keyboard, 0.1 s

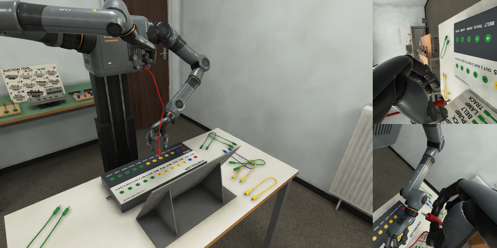R -158 213 848, 0 100 0, 68 0 74, 1, tips 18 33 108, 25 56 109, 6 45 65, -13 42 58. L -114 560 840, 16 64 -75, 97 4 24, 36, tips 17 -21 124, 26 -73 125, 6 -73 125, -13 -41 67. Base. Camera 763, 1 46 89, 100 -2 0

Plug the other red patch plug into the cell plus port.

R> x1 L> d2 s6 x1
